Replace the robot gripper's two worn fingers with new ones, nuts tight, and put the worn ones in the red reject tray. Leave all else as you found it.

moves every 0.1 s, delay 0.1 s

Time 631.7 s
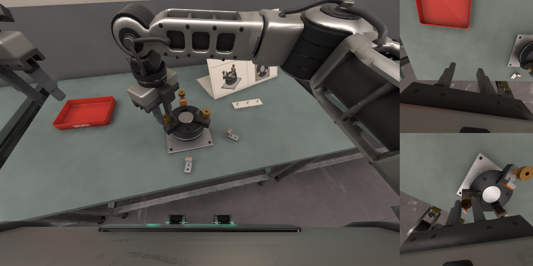C556 R470574312500600500556500583024e542521304 L403553311500600500600500500050e369520252 E500555

R500500500500500500514
hold
hold
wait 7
R500500500500506500500
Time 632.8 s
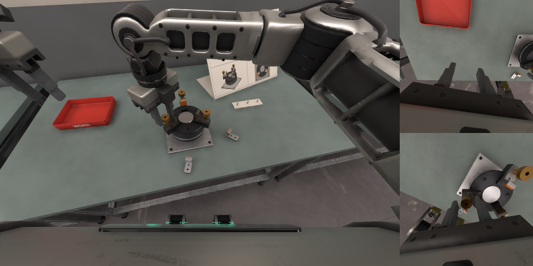C556 R470574312500600500556500583038e542521304 L403553311500600500600500500050e369520252 E500555

R500500500500518500500
R500500500500527500500
R500500500500531500500
R500500500500531500500
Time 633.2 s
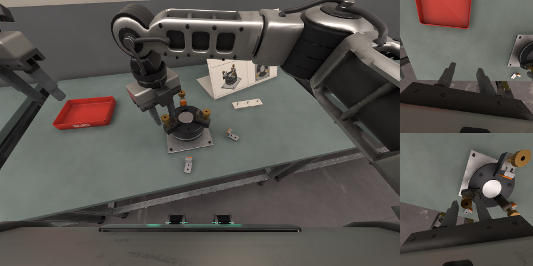C556 R470574312500600500577500563038e542521304 L403553311500600500600500500050e369520252 E500555

R500500500500531500500
R500500500500531500500
R500500500500531500500
R500500500500531500500
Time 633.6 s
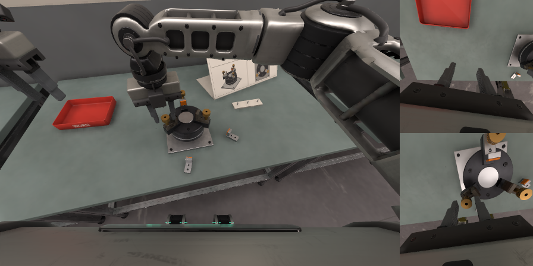C556 R470574312500600500598500522038e542520304 L403553311500600500600500500050e369520252 E500555

R500500500500531500500
R500500500500531500500
R500500499500531500500
R500500499500531500500
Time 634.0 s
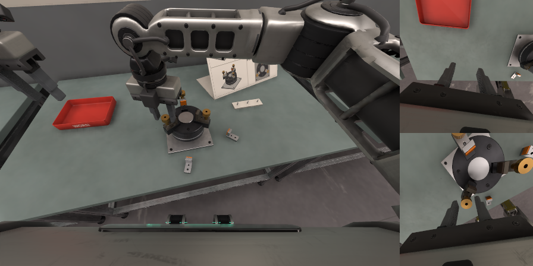C556 R470574312501600500597500476038e542520304 L403553311500600500600500500050e369520252 E500555

R500500500500531500500
R500500500499531500500
R500500500499531500500
R501500500500531500500
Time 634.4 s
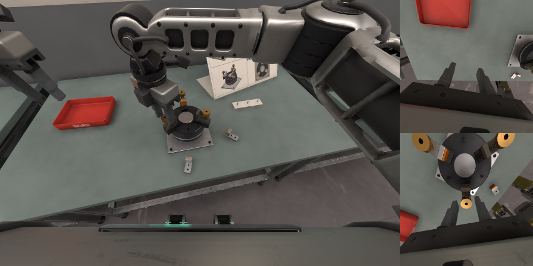C556 R470574312501600499576499435038e542519304 L403553311500600500600500500050e369520252 E500555

R501500500501531500500
R500500500500531500500
R499500500500532500500
R499500500500532500500
